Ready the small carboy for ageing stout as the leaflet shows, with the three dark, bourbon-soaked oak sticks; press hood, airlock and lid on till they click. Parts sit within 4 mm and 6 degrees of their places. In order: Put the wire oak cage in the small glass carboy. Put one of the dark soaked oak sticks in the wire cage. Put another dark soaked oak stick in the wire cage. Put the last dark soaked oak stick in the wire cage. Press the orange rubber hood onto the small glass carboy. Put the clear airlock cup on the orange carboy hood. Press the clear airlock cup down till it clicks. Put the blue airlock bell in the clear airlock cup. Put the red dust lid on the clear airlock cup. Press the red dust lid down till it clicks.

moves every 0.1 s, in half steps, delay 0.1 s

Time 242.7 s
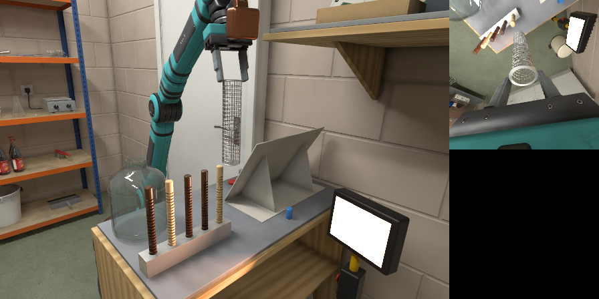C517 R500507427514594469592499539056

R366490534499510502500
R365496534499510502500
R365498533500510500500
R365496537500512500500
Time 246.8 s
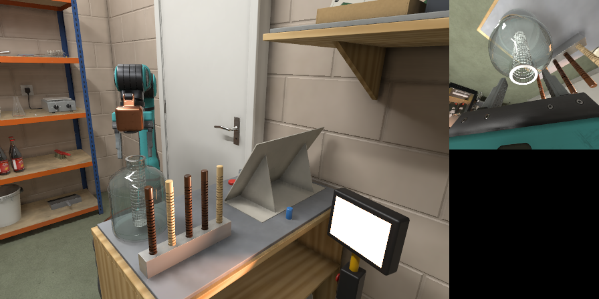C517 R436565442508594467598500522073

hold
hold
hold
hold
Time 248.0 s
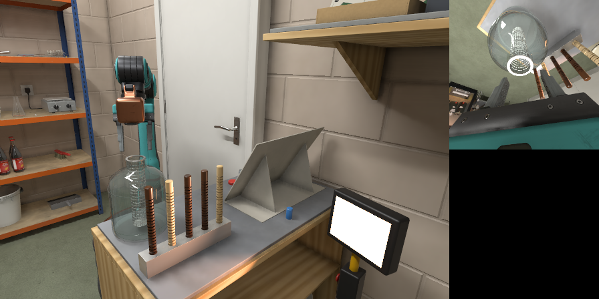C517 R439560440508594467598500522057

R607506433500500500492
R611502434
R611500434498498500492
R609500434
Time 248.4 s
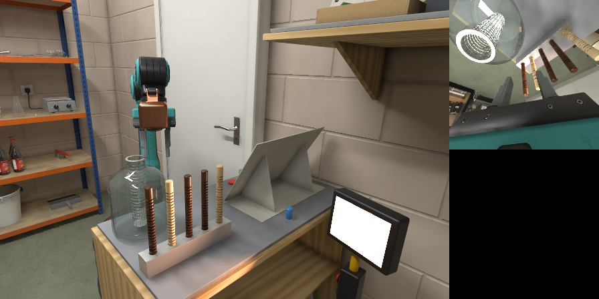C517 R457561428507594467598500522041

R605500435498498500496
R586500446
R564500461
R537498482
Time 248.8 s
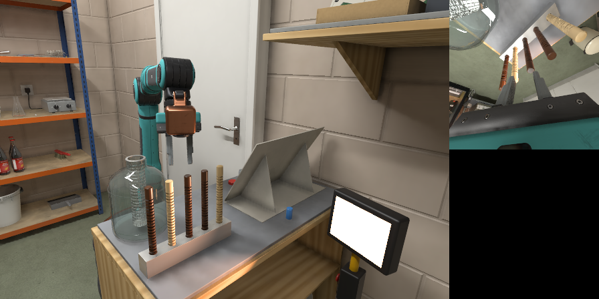C517 R475561416507594467597500522037

hold
hold
hold
hold
R502516502
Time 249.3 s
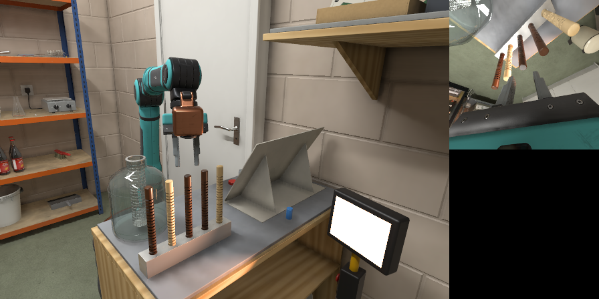C517 R477561415508594467597500522037

R502532500
R500544500
R500540500
R499526504
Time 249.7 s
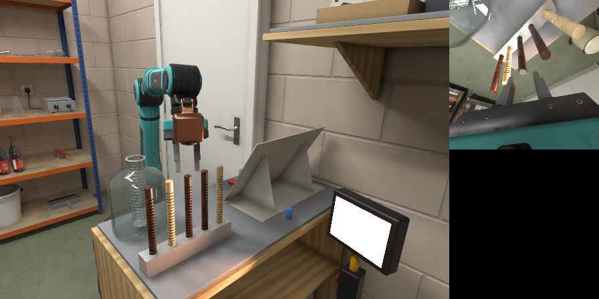C517 R478567415508594467597500523037

R499510504
hold
hold
R500498502500500500472
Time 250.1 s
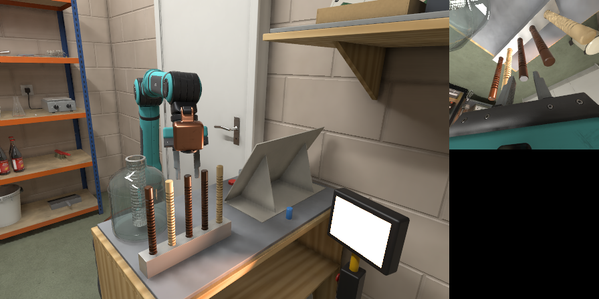C517 R477570415508594467597500523037

hold
hold
hold
R500494502
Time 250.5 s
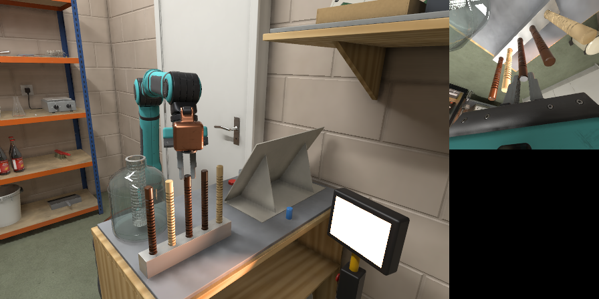C517 R477570415508594467597500523018

R500478502
R499458504
R501438504
R503428503
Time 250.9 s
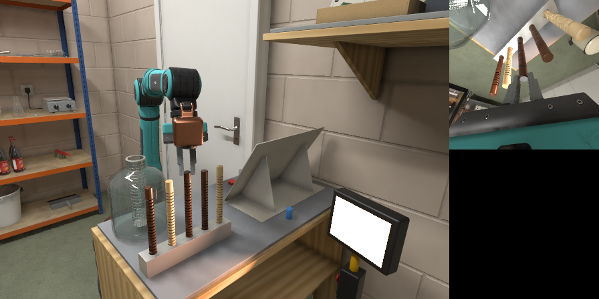C517 R477566415508594467597500522018

R503434503
R501448502
R502468502
hold
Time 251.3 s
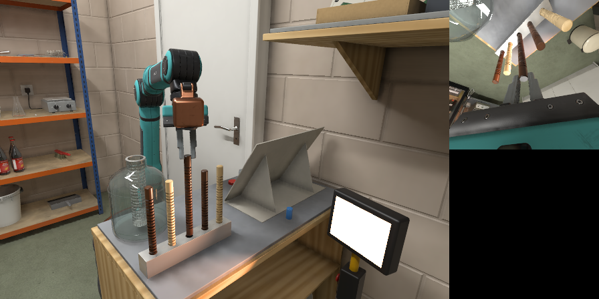C517 R478555415508594467597500522018

hold
hold
hold
R499470504
R497440505
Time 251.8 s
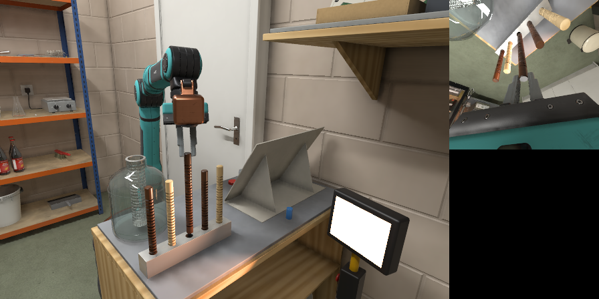C517 R478555415508594467597500522018

R485406513
R472390522
R454384532
R441386544
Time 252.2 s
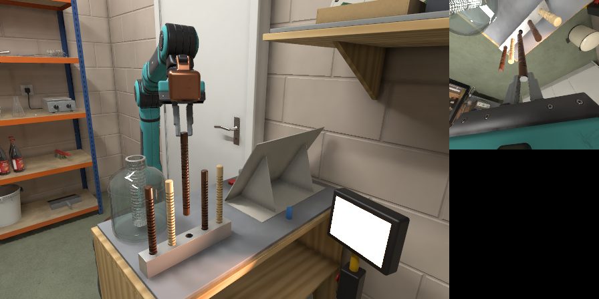C517 R474537418508594467597500523018

R428396553
R422404560
R416410561500502502500
R414410560
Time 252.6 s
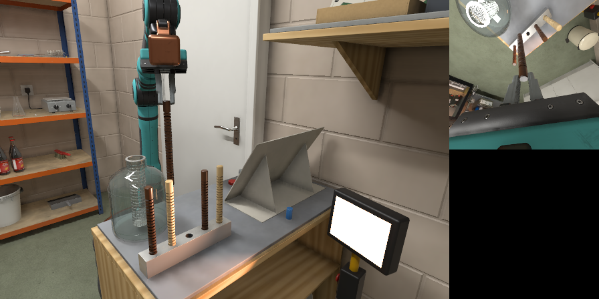C517 R462521426508594467597500523018

R415412558
R415414561
R412422564
R414440563
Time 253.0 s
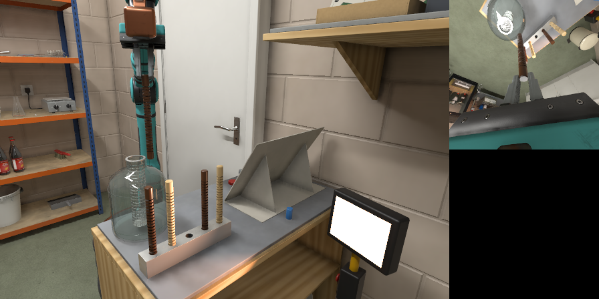C517 R445505437507594466598500522018

R433476551
R458512534
R482522516
R494514509
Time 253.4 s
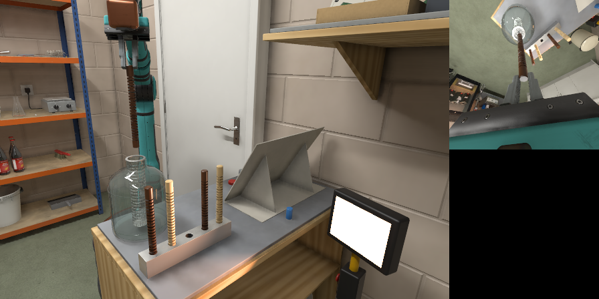C517 R436504444507594466598500522018

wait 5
R501496504
hold
hold
R503516503
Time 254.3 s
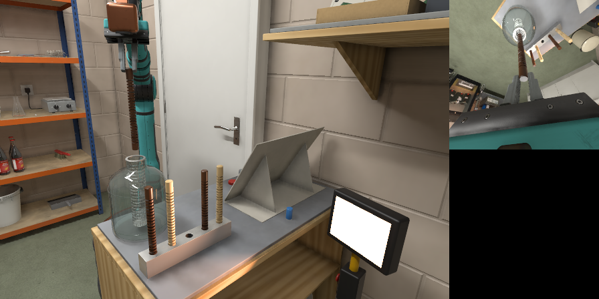C517 R436504444507594466598501522018

R505538503
R505562503
R503578503
R501598504
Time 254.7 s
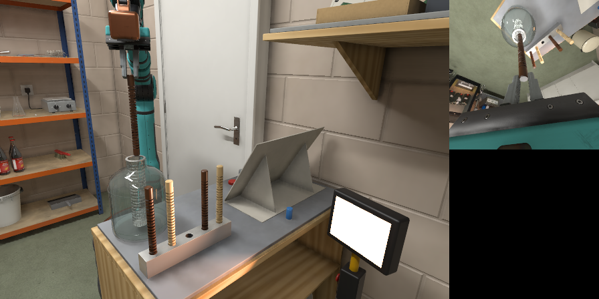C517 R437512444507594466598501522018

R502610509
R502618511
R504620511
R502620509
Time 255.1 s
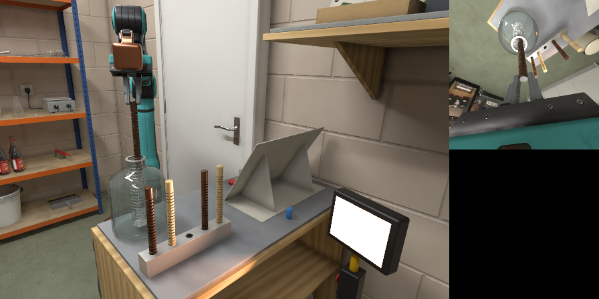C517 R437532444507594466598501522018

R503620507
R503618507
R503612507
R501588506
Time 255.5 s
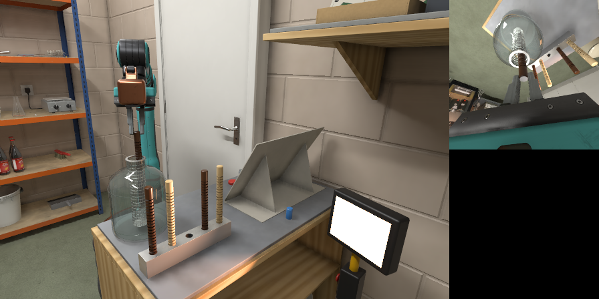C517 R437551445507594466598501522018

R499560504
R499528504
hold
hold
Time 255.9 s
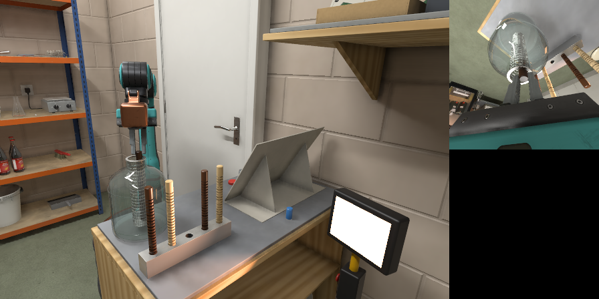C517 R438564445507594466598501522018

hold
R501498504500502500514
R501498504500502500508
R500498502
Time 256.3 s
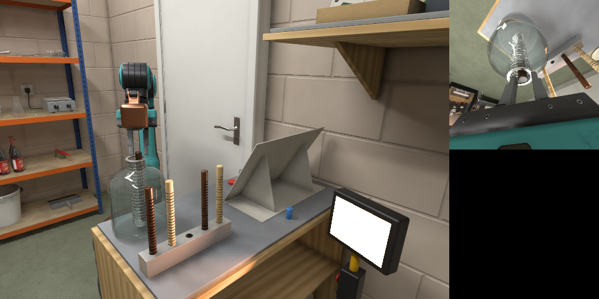C517 R438564445507594466598501521029

hold
hold
hold
R499472504
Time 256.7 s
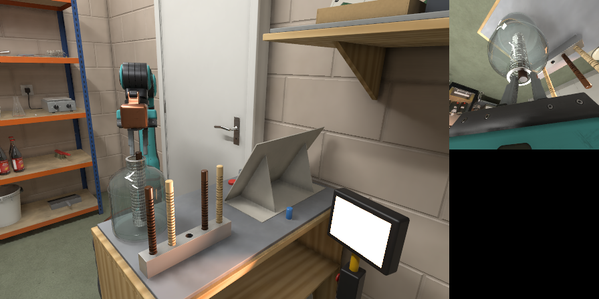C517 R438564445507594466598501521026

R504452501
R531452490500500500505
R565472475500502500504
R592488462500504500500
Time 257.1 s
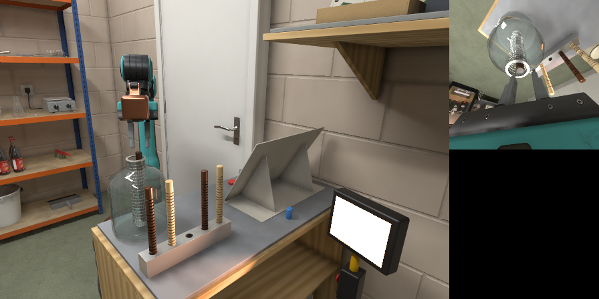C517 R440558444507594466598501521031

R605496457500506500500
R609496457500506498500
R611498454500506498504
R612498453
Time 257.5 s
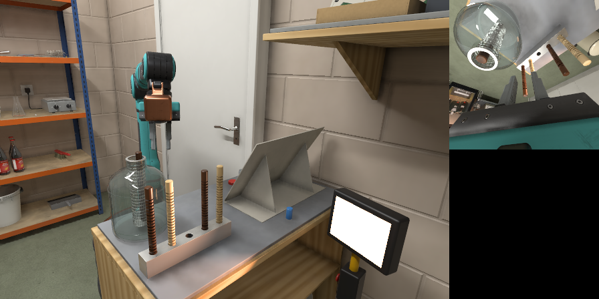C517 R461557435505594467599500517031

R613500455498504500506
R613502456498506500500
R606508458
R582516466500504498500
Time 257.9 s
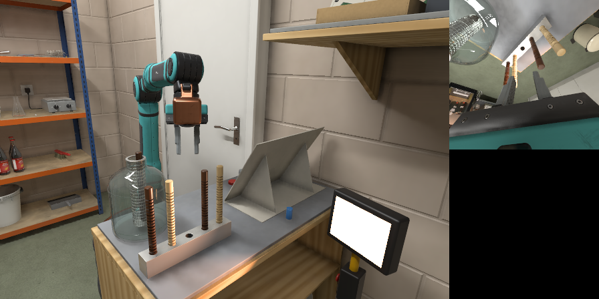C517 R478558428504594466599501514037

R553522479500504498500
R527516492
hold
hold
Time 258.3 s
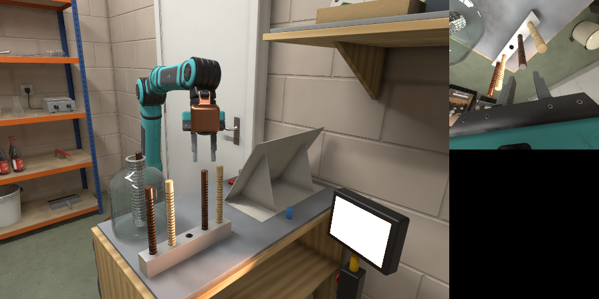C517 R488561424504594466599500512037

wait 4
R498498502
hold
hold
hold
R500514504
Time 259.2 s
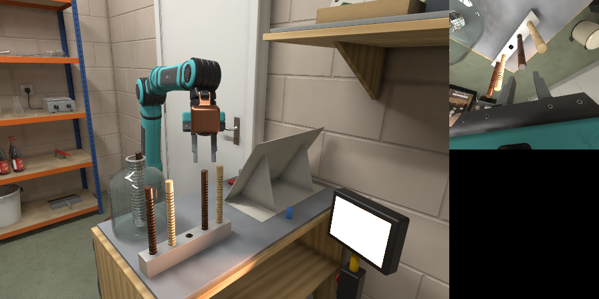C517 R488562424504594466599500512037

R499530506
R499542506
R499540506
R500526504
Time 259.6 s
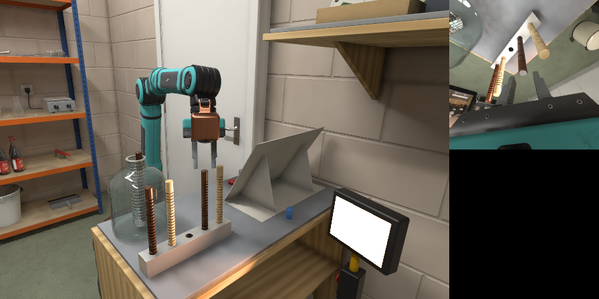C517 R488567424504594466599500512037

hold
hold
hold
R500498504500500500472
hold
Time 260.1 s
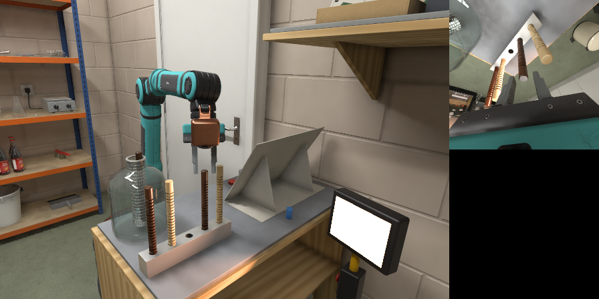C517 R488570424504594466599500512036

hold
R500496502
R500486502
R500466502
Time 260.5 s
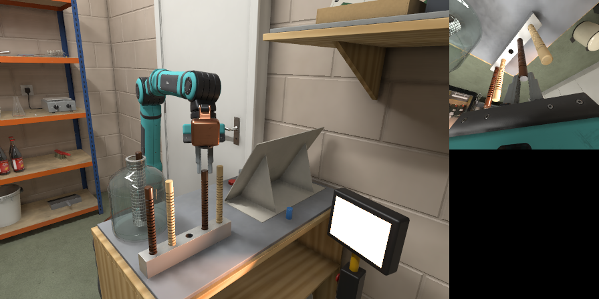C517 R488570424504594466599500512018

R498446502
R498430502
R498432502
R500440502
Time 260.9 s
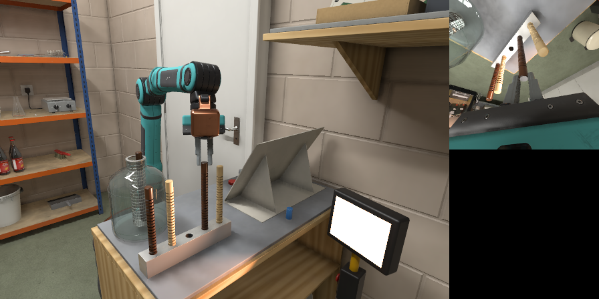C517 R488562424504594466599500512018

R502458502
R502476502
hold
hold
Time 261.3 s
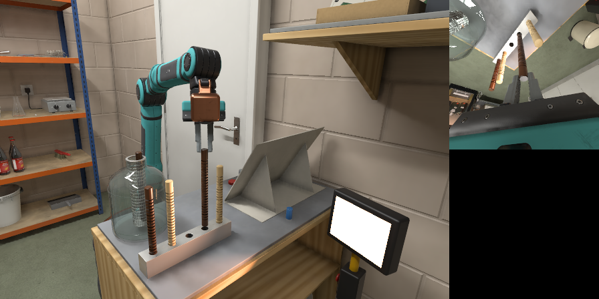C517 R488554424504594466599500512018

hold
R498472504498502500500
R495446505498506500500
R483414510500512500500
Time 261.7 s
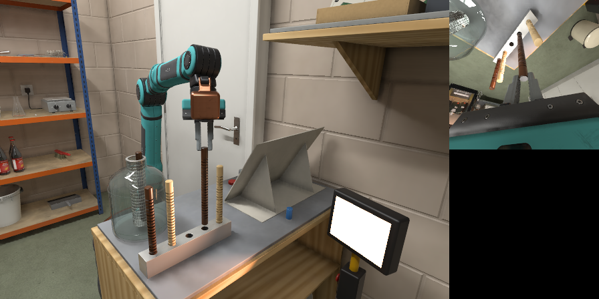C517 R488552424504594466599500511018

R468398515500516500500
R448392518500516500500
R433396522500516500500
R417406525500516500500
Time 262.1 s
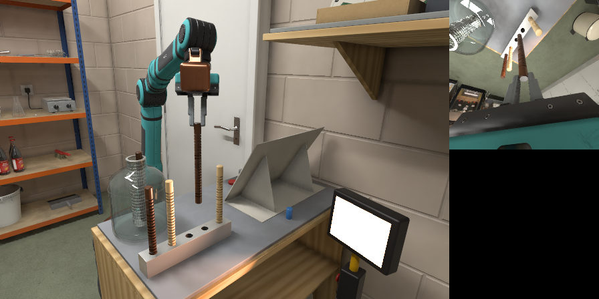C517 R480533427501594466600500501018

R410414527500516500500
R406420529500516500500
R407424529500516502500
R408424529500516502500
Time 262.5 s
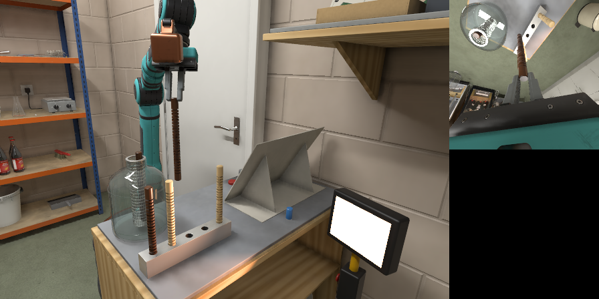C517 R466520431498594466600499493018

R408422530500516502500
R405424532500516500500
R402430533500518500500
R398442534500520500500
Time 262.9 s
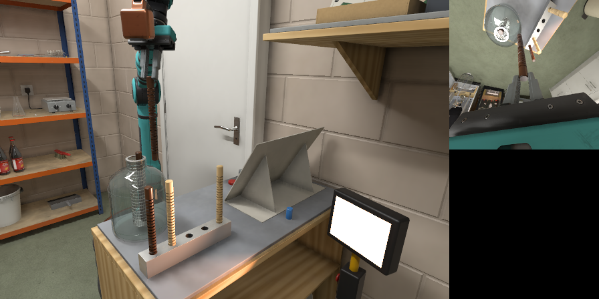C517 R449507435495594466599499483018

R400458533500520502500
R426490526500518502500
R457516519500514502500
R484522511
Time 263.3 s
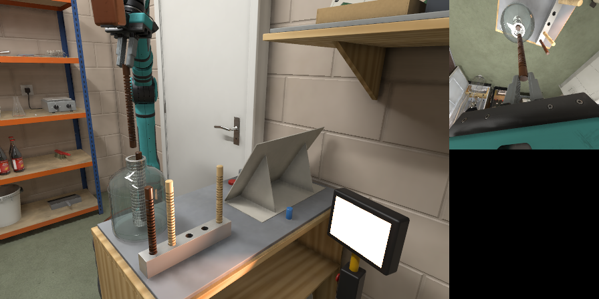C517 R434502440491594468596499472018

hold
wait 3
R499498504
R501500504
R503512503
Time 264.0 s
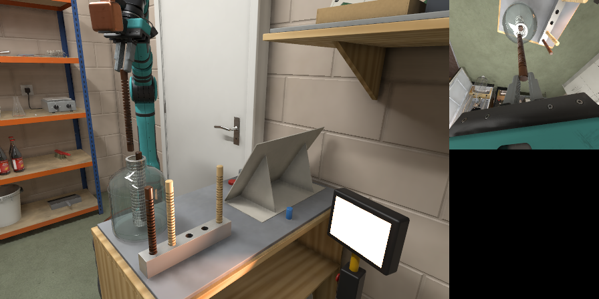C517 R433505441490594468595500470018

R505526503
R503536503
R501544504
R500560506
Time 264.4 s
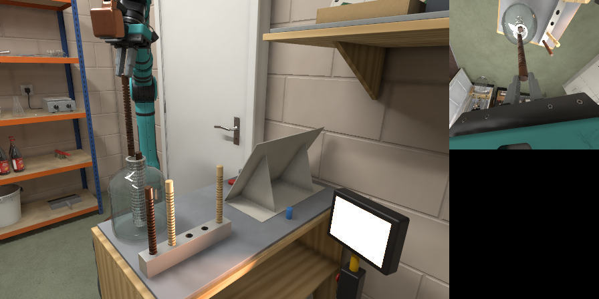C517 R433510441490594468595500470018

R500580506
R498596507
R498606507
R498610507
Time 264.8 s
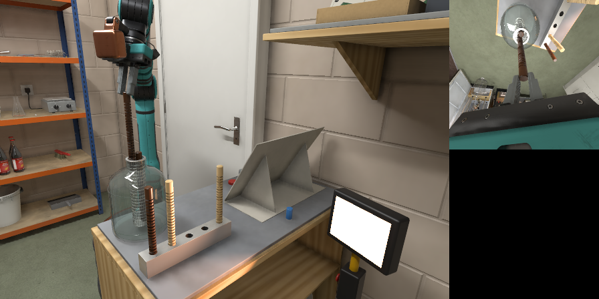C517 R433522441490594468595500470018

R496612508
R495612506
R497612505
R499608504
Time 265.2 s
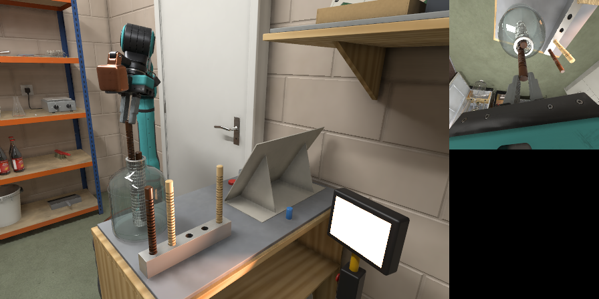C517 R432545442490594468595500470018

R501598504
R501576504
R501552504
R499526504
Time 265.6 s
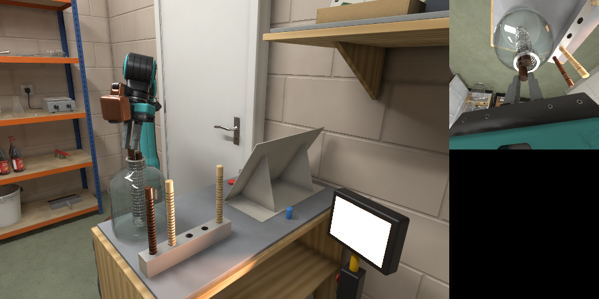C517 R432562442490594468595500470018

hold
hold
hold
R501498502500500500514
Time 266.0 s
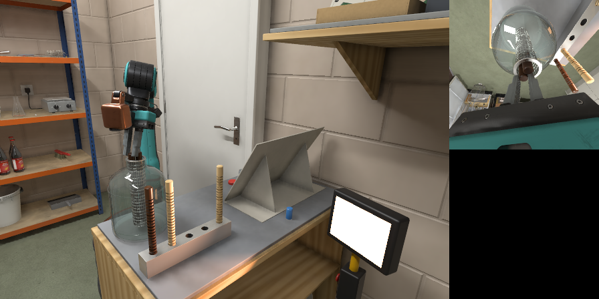C517 R432564442490594468595500470018

R501498502500500500508
hold
hold
hold
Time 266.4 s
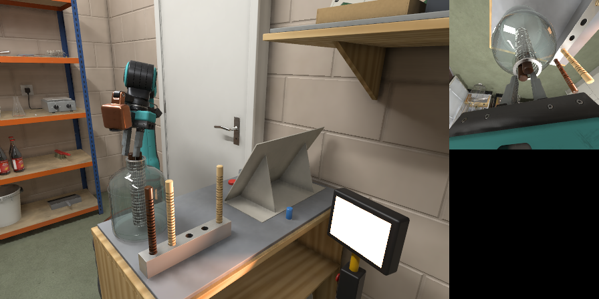C517 R432564442490594468595500470026

hold
hold
R499470503
R503450497498498501505
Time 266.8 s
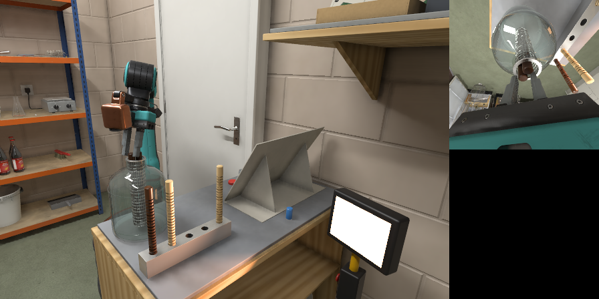C517 R432563442490594468595500470026

R519454467498488501500
R540482433500474500500
R555504403500464500500
R561508390500458500500
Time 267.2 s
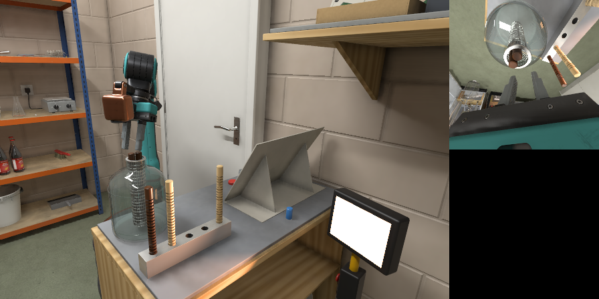C517 R437558434493594467598500479031

R564504384498456500500
R567504383498456498505
R566508383498456498500
R560510389498458498506
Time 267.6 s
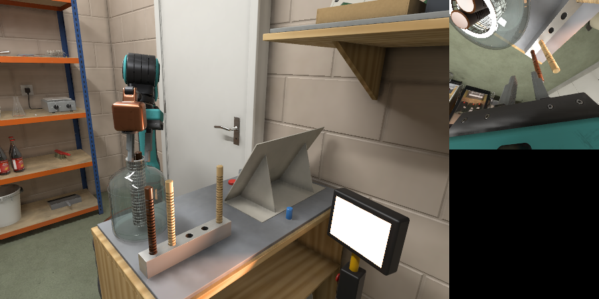C517 R448559414502594466600500505036

R548508408498464500500
R537504431498474500500
R522498462
hold
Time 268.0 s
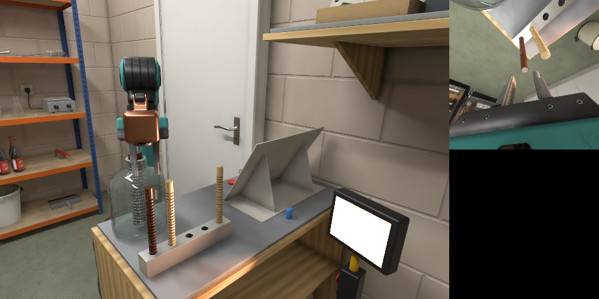C517 R456561398508594467597500525037

R502496499500498500500
hold
hold
R499516502
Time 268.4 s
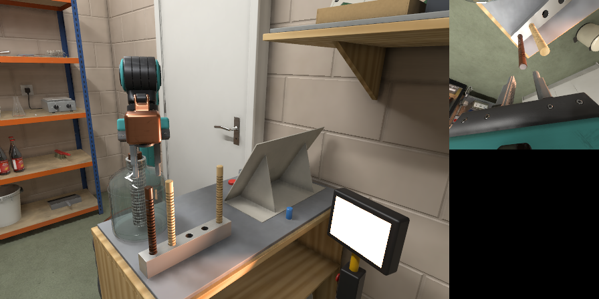C517 R457561396509594467596500527037

R501534504
R501544504
R501542504
R501526504
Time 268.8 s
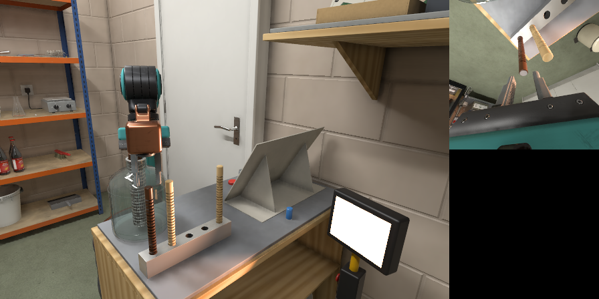C517 R457567396509594467596500527037

hold
hold
hold
R499496504498500499472
hold
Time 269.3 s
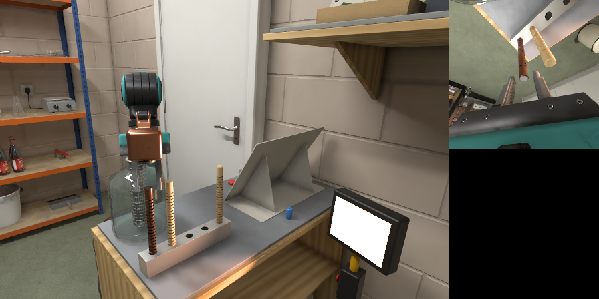C517 R457570397509594467596500527037

hold
hold
R501486502
R501466502
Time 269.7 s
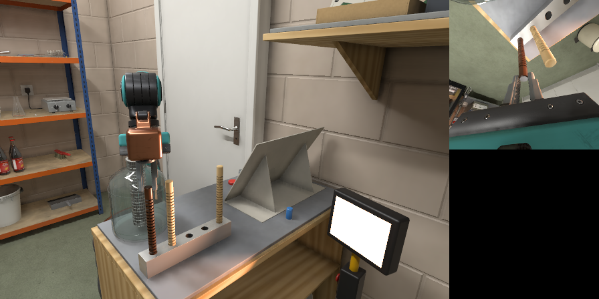C517 R457570397509594466596500527018

R501446502
R501430502
R501430502
R501440502
